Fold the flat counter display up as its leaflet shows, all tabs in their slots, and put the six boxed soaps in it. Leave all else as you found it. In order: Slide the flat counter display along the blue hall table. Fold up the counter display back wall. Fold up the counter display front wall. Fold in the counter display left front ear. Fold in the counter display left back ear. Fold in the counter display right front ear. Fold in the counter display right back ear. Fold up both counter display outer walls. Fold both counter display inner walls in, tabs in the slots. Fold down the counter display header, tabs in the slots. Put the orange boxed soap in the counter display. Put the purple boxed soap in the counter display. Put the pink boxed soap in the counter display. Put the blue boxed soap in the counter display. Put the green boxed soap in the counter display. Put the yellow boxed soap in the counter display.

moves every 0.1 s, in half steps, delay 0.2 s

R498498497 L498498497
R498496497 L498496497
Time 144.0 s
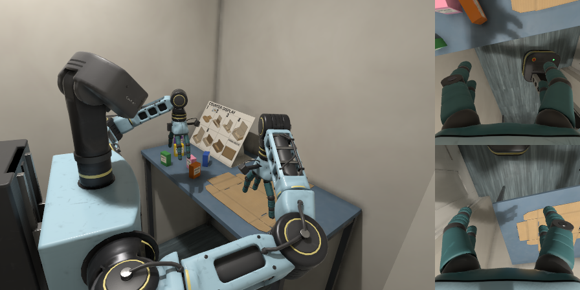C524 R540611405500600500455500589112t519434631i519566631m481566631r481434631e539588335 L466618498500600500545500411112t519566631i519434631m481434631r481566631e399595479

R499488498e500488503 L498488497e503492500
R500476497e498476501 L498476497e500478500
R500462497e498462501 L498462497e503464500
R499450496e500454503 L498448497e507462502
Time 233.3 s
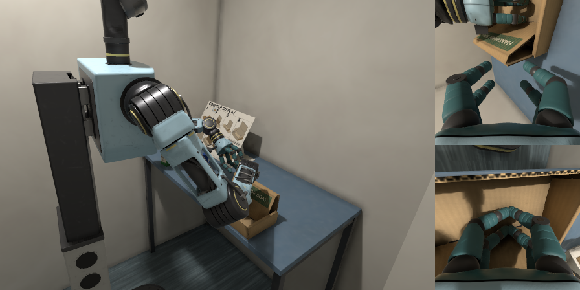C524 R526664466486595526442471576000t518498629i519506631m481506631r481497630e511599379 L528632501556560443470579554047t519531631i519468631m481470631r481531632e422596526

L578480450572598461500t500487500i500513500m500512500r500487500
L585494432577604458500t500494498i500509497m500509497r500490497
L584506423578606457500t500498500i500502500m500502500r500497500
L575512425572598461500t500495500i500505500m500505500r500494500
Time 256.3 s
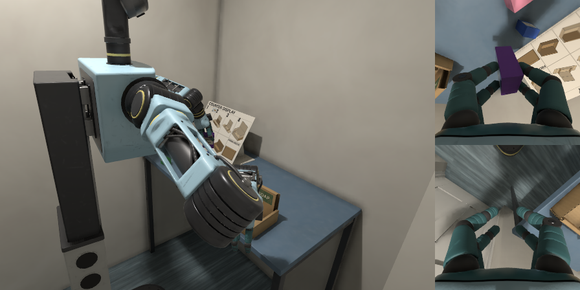C524 R528645397507600498521501598028t519478631i519522631m481522631r481478631e506563328 L498615530535588532493469595026t519521630i519479630m481480630r481522630e412552551

L581502336498552499500
L582504336499550497500e624514437
L582506336499548497500e622512424
L582510338499548497500e616512413
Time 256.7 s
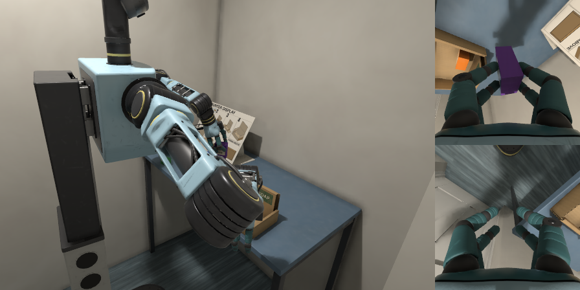C524 R528645397507600498521501598028t519478631i519522631m481522631r481478631e506563328 L512615503542589520520469593026t519521630i519479630m481480630r481522630e433555546

L578514343498546499500
L571526356499544497500
L561538376499542497500
L540558415499538497500
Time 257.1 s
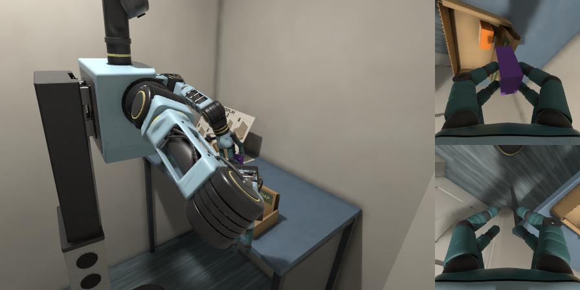C524 R528645396507600498521501598028t519478631i519522631m481522631r481478631e506563328 L527618476545589509544469584026t519521630i519479630m481480630r481522630e452557533

L521576455499536497500
L506578485499534497500
L499570497499530497500
L497546503498520499500
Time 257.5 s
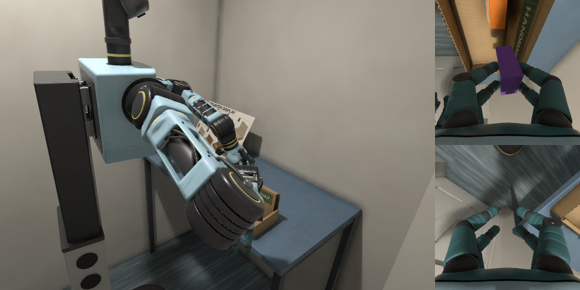C524 R528645396507600498521500598028t519478631i519522631m481522631r481478631e506563328 L534628462546589499561469573026t519521630i519479630m481480630r481522630e461562522

hold
L497508501498504499500
hold
hold
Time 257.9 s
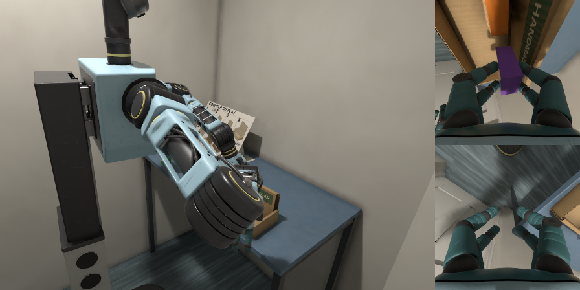C524 R528645396507600498521500598028t519478631i519522631m481522631r481478631e506563328 L534635462546588493569469566026t519521630i519479630m481480630r481522630e460566521

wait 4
L496498500
hold
hold
L497498501
hold
hold
L497524501
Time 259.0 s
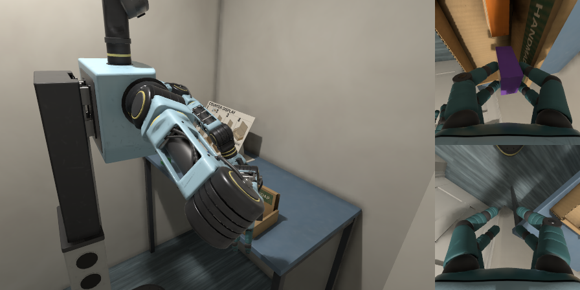C524 R528645396507600498521500598028t519478631i519522631m481522631r481478631e506563328 L534635462546588492569470566026t519521630i519479630m481480630r481522630e459566522

L497552501
L497572501
L497576501
L496566500
L496556500
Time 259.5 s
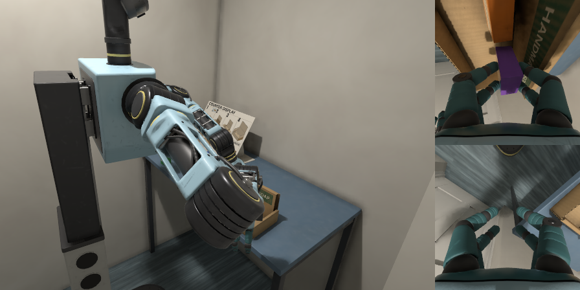C524 R528645396507600498521500598028t519478631i519522631m481522631r481478631e506563328 L534642462546588492569470566026t519521630i519479630m481480630r481522630e459569520

L496540500
L497528501t500495499i500512496m500512496r500488496
Lt500498500i500504499m500504499r500496499
Lt500501500i500499500m500499500r500501500
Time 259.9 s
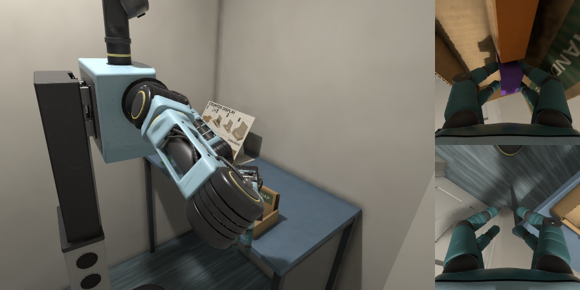C524 R528645396507600498521500598028t519478631i519522631m481522631r481478631e506563328 L534652462546588492569470566026t519521630i519479630m481480630r481522630e459574517

Lt500503500i500497500m500497500r500503500
Lt500504500i500496500m500496500r500504500
hold
hold
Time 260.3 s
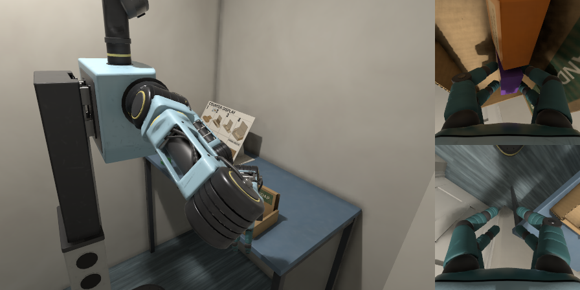C524 R528645396507600498521500598028t519478631i519522631m481522631r481478631e506563328 L534654462546588492569470566030t519523630i519477630m481478630r481524630e458575516

Lr500501500
Li500499500
hold
hold
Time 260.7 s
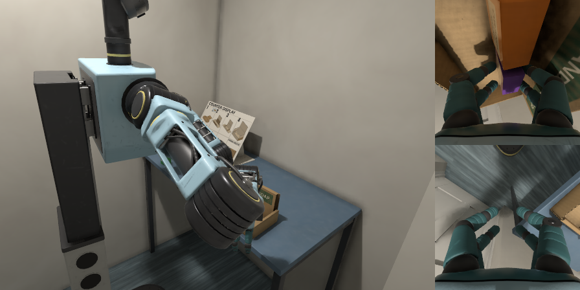C524 R528645396507600498521500598028t519478631i519522631m481522631r481478631e506563328 L534654462546588492569470566035t519526630i519474630m481475630r481527630e458575516

L496476500
L496450500500498500500t500502500i500497500m500497500r500502500e508472514
L498420499502480507500t500503500m500496500r500503500
L497402501501460513500t500504501i500496501m500495501r500504501
L485390518500440522500
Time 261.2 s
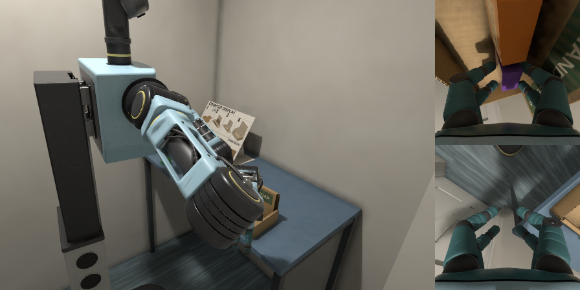C524 R528645396507600498521500598028t519478631i519522631m481522631r481478631e506563328 L534651462546588493569469566037t519526630i519474631m481474631r481527630e459574517

L469390542497428525500t500504501i500496501m500496501r500503501
L447410578494418528500i500497500m500497500r500502500
L428436612491412531500t500503500i500497500m500497500r500503500
L414462634486406531500e447486572
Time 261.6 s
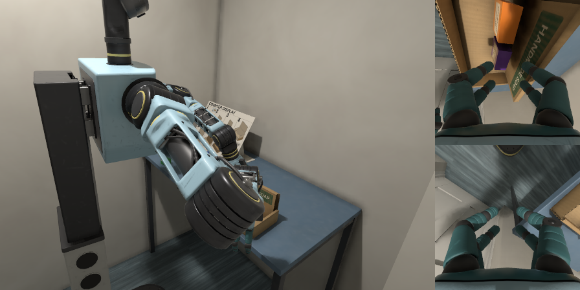C524 R528645396506600498521500598028t519478631i519522631m481522631r481478631e506563328 L532635465538592504550475583045t519531631i519470631m481470631r481531631e461567519

L408478643482400532500
L405488646478396530500m500499500
L405496646473392526500
L404502650470390523500
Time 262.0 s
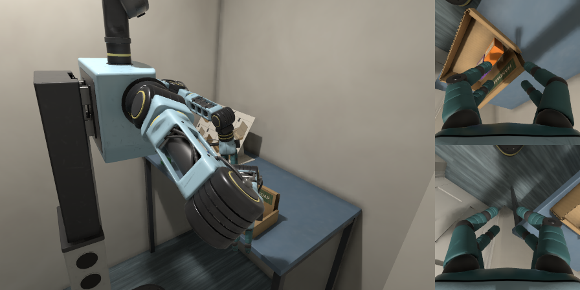C524 R528645397507600498521500598028t519478631i519522631m481522631r481478631e506563328 L519626485518598512505487599050t519533631i519467631m481467631r481533631e453564530

L404506650466388517500
L401512651464388512500e357494562
L402518649462388505500
L404526643464392499500
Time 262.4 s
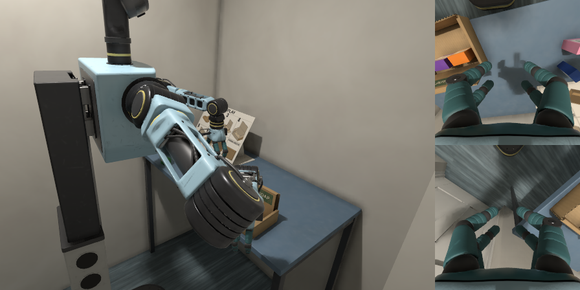C524 R528645396506600498521500598028t519478631i519522631m481522631r481478631e506563328 L503626508502600500447501585050t519534631i519467631m481467631r481533631e434565543

L408534637466396494500
L417544620470400489500
L426552607471404485500
L437554590477410483500
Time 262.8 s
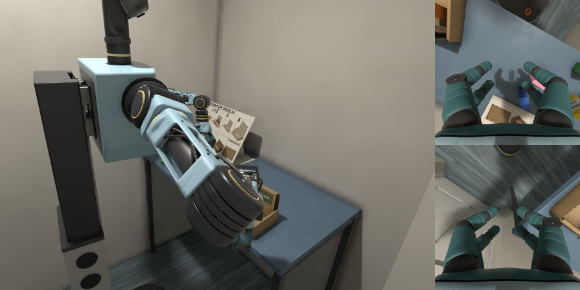C524 R528645397507600498521500598028t519478631i519522631m481522631r481478631e506563328 L488630531507598480408514536050t519534631i519467631m481467631r481533631e409563549

L447552574479416482500
L460550556486424480500
L469546537488432481500
L482532519492454486500
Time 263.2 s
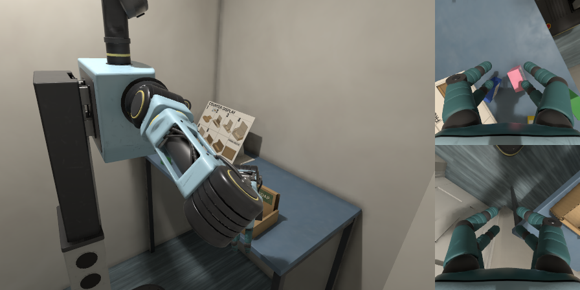C524 R528645397507600498521500598028t519478631i519522631m481522631r481478631e506563328 L477639547528593475405524482051t519534631i519467631m481467631r481534631e391560548

L491516507496476492500
hold
hold
hold
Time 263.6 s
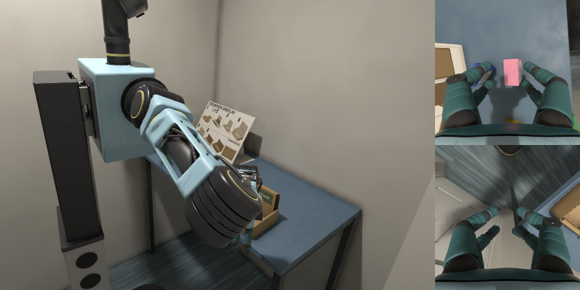C524 R528645397507600498521501598028t519478631i519522631m481522631r481478631e506563328 L474645552543588481417530453051t519534631i519467631m481467631r481534631e385559547

hold
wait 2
L500498496
hold
hold
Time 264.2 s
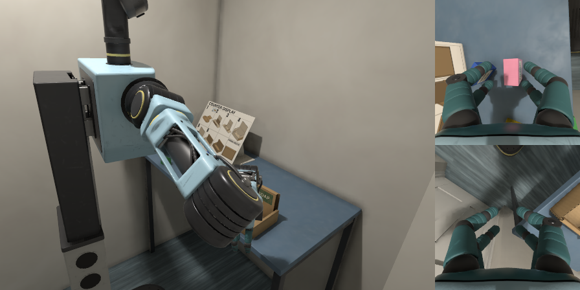C524 R528645397507600498521501598028t519478631i519522631m481522631r481478631e506563328 L474645552543588482418531452051t519534631i519467631m481467631r481534631e385559547

hold
hold
L499524497500498500500
L499544497500496500500t500499500i500501500m500501500r500499500
L499554497t500495499i500507499m500507499r500493499
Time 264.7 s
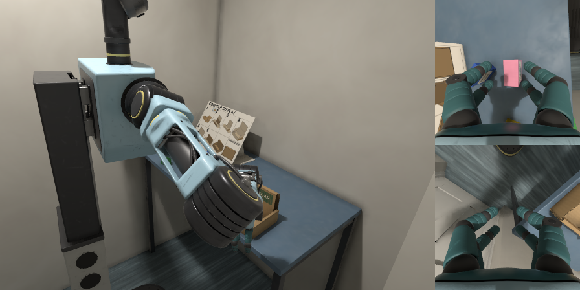C524 R528645397507600498521501598028t519478631i519522631m481522631r481478631e506563328 L474645552543588482418531452051t519534631i519467631m481467631r481534631e385559547

L499546497t500495500i500505500m500505500r500495500
L497532497t500498500i500501500m500501500r500499500
L499520497t500496500i500506499m500506499r500494499
Lt500499500i500501500m500501500r500499500
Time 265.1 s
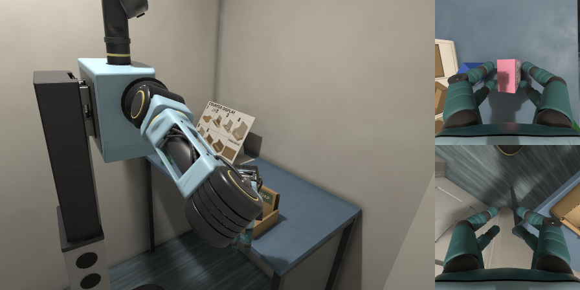C524 R528645397507600498521501598028t519478631i519522631m481522631r481478631e506563328 L474653552544588482418530451042t519529631i519471631m481471631r481529631e387563547

Lt500495500i500508499m500508499r500492499
Lt500500501i500499500m500499500r500501500
Lt500495500i500504500m500504500r500496500
Lt500495500i500499500m500504500r500502500
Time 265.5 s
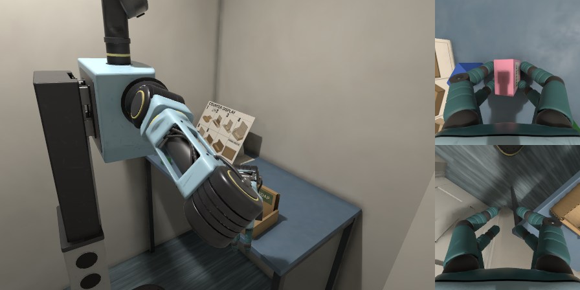C524 R528645397507600498521501598028t519478631i519522631m481522631r481478631e506563328 L474655552544588482419530451036t519527631i519475631m481475631r481526631e388564546

Lt500494500
Lt500495500m500504500
Lt500499500i500501500m500500501r500499500
Lt500496498i500508498m500506498r500492498
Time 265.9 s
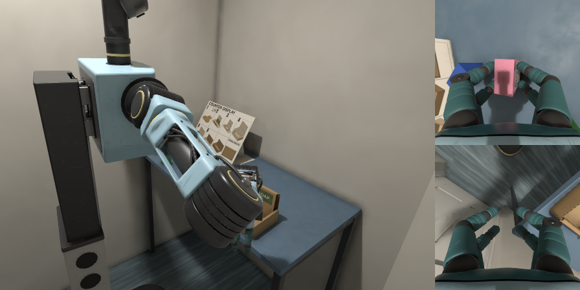C524 R528645397507600498521501598028t519478631i519522631m481522631r481478631e506563328 L474655552544588482419530451031t519522631i519474631m481478631r481527631e388564546

Lt500492496i500515496m500513495r500485496
Lt500488496i500519495m500517494r500482495
Li500517495
Li500515495
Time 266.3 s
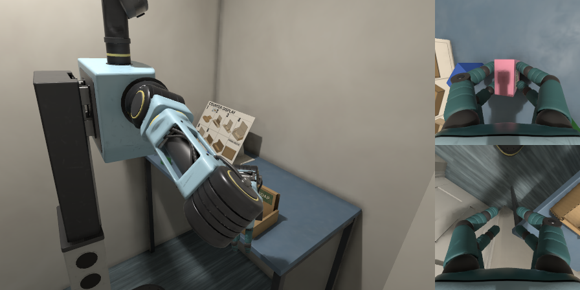C524 R528645397507600498521501598028t519478631i519522631m481522631r481478631e506563328 L474655552544588482418530451027t519520630i519477630m481480630r481524630e388564546

Lm500514495
Li500515495
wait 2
L499472497
L502444494
L512418479500498500500
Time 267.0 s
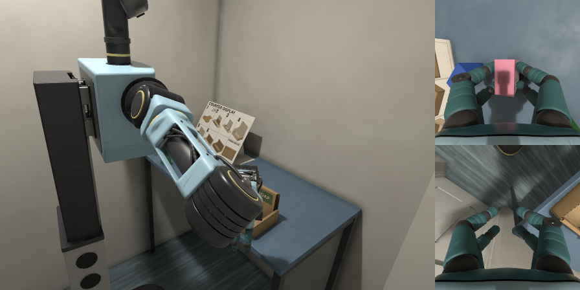C524 R528645397507600498521501598028t519478631i519522631m481522631r481478631e506563328 L474655552544588482418530451026t519520630i519477630m481481630r481523630e388564546

L526402459
L542390434500496500500
L557382415500494500500e510478508
L569384395500494500500e534492511
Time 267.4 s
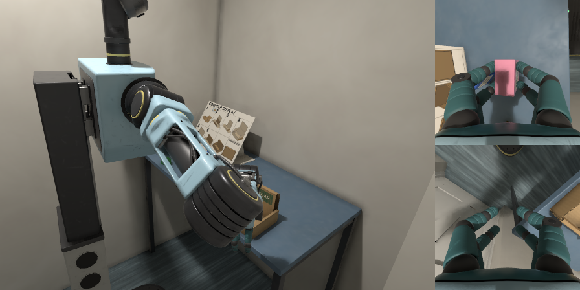C524 R528645397507600498521501598028t519478631i519522631m481522631r481478631e506563328 L477642548544588483419530450026t519520630i519477630m481481630r481523630e385559547

L581390381500494500500
L588410368500494500500
L594426358501494498500
L598448351499492497500
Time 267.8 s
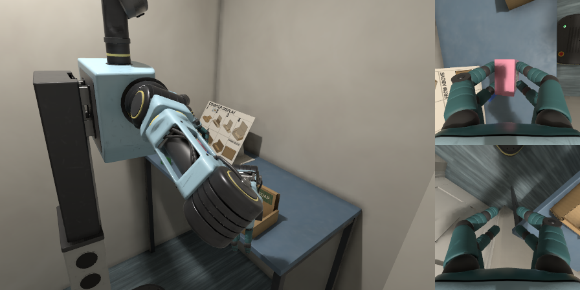C524 R528645397507600498521501598028t519478631i519522631m481522631r481478631e506563328 L489624531544589485421530447026t519520630i519477630m481481630r481523630e389557548

L600464347499492497500e650552481
L602480346499492497500e663550463
L603492344499492497500e666544445
L601504343498492499500e662542426
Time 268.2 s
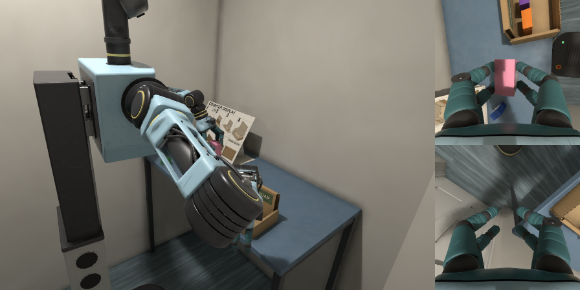C524 R528645397507600498521501598028t519478631i519522631m481522631r481478631e506563328 L506616507545588487423530444026t519520630i519477630m481481630r481523630e409565549

L601514343500492500500e654536408
L597526348501492498500e641532392
L593538353501492498500e623528382
L582550366499494497500e600526381
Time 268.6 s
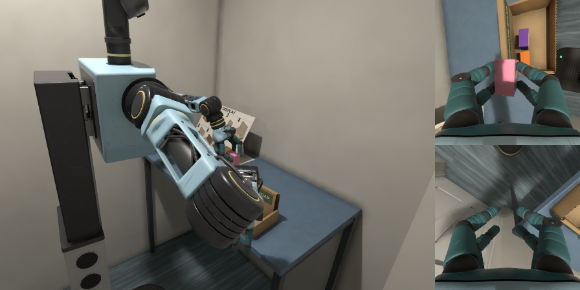C524 R528645396507600498521501598028t519478631i519522631m481522631r481478631e506563328 L524617482545589489426530440026t519519630i519477630m481481630r481523630e437572538

L574558382499494497500e578522384
L560560401499494497500e559518394
L550558418499494497500
L538554439499494497500
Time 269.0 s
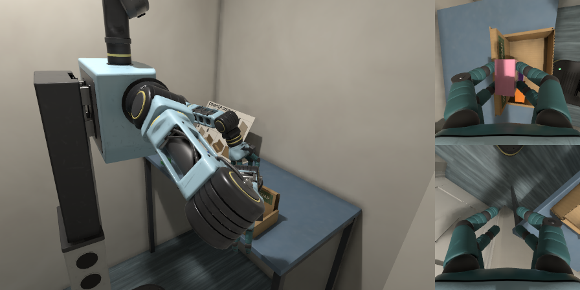C524 R528645396507600498521501598028t519478631i519522631m481522631r481478631e506563328 L539625460545589491428530437026t519519630i519477630m481481630r481523630e456577519

L524550458
L513534477
hold
hold
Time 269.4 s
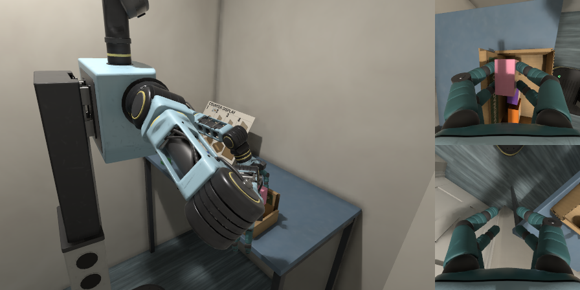C524 R528645396507600498521501598028t519478631i519522631m481522631r481478631e506563328 L546634450546589492430530435026t519519630i519477630m481481630r481523630e462579505

hold
hold
hold
hold
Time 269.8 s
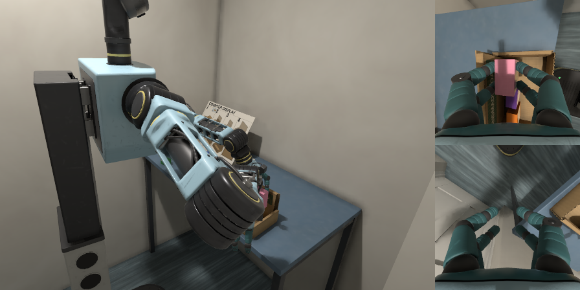C524 R528645396507600498521500598028t519478631i519522631m481522631r481478631e506563328 L546635449546588492431530435026t519519630i519477630m481481630r481523630e462580503

hold
L496500505
hold
hold
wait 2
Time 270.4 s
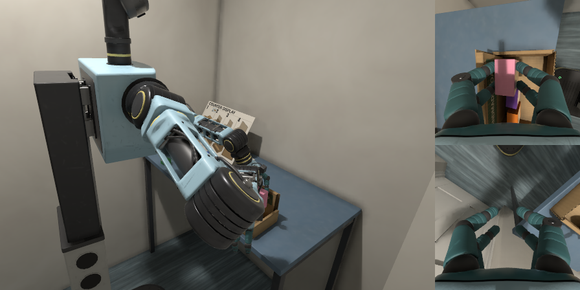C524 R528645396507600498521500598028t519478631i519522631m481522631r481478631e506563328 L546635450546588492431530435026t519519630i519477630m481481630r481523630e462580503

L496524500500498500500
L496552500
L496572500
L496576500
L497566503
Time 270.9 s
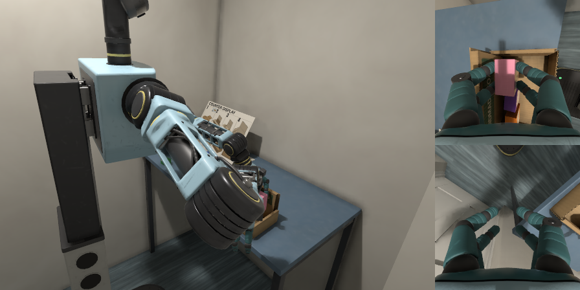C524 R528645396507600498521500598028t519478631i519522631m481522631r481478631e506563328 L546641450546588492431530434026t519519630i519477630m481481630r481523630e461581502

L496554500501500498500
L496540500
L496528500t500493497i500512496m500510497r500488496
Lt500497499i500504499m500503499r500496499
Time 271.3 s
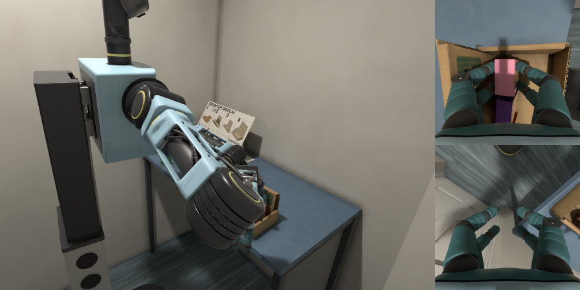C524 R528645396507600498521500598028t519478631i519522631m481522631r481478631e506563328 L546652450546588492431530434026t519519630i519477630m481481630r481523630e460585498

Lt500501500i500499500m500499500r500501500
L497500501t500503500i500497500m500497500r500503500
Lt500505500i500495500m500495500r500505500
Lt500508500i500494500m500493500r500507500
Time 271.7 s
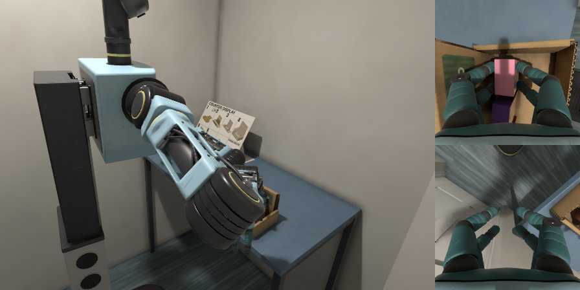C524 R528645396507600498521500598028t519478631i519522631m481522631r481478631e506563328 L546654450547588492431531434029t519521630i519476630m481479630r481524630e459586497

Lr500504501
Lm500496501r500501501
Lt500501501i500499501
Li500501501
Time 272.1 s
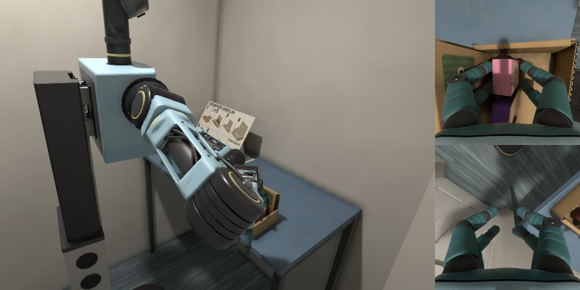C524 R528645396507600498521500598028t519478631i519522631m481522631r481478631e506563328 L546655450547588492431531434042t519528630i519470630m481473630r481530631e460586496

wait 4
L495472502e505488515
L488444504500502500500t500501500i500499500m500498500r500501500e508482531
L472418511502506505500e504474553
L456402522503512510500t500503500i500498500m500497500r500502500e498470568
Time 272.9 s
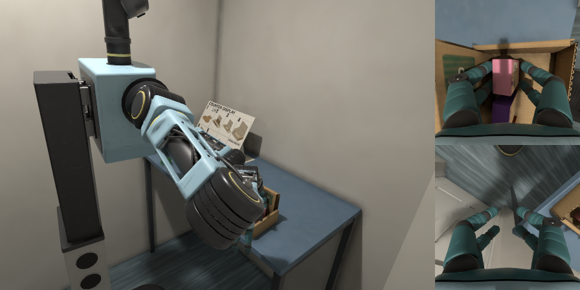C524 R528645396507600498521500598028t519478631i519522631m481522631r481478631e506563328 L546654450547588492431531434042t519529631i519471631m481471631r481529631e460586497

L436396546505518515500m500498500r500502500e487466587
L421400575506522517500t500503500i500498500m500498500r500503500e472462603
L416420612508526520500i500498500e455462614
L417440642509528522500t500502500i500497500m500497500r500503500e441458617
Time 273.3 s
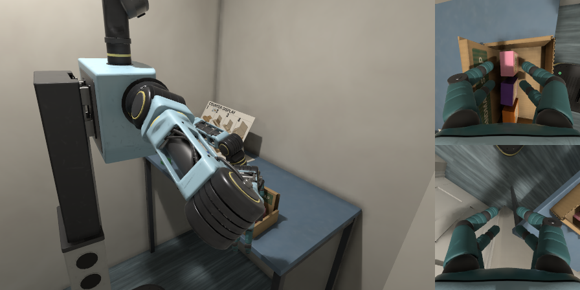C524 R528645396506600498521500598028t519478631i519522631m481522631r481478631e506563328 L540639453543590491427529438045t519531631i519469631m481469631r481530631e459581508

L423460661511530523500m500498500
L427474671512530524500
L430484675514532525500
L434490678514532525500
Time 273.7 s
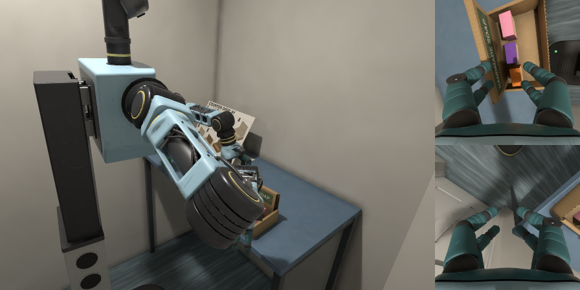C524 R528645396506600498521500598028t519478631i519522631m481522631r481478631e506563328 L526628473532594490416523452050t519533631i519467631m481467631r481533631e450575527

L435494679517534523500
L437498679517534523500e439458550
L437500679519534522500
L438504678520532520500
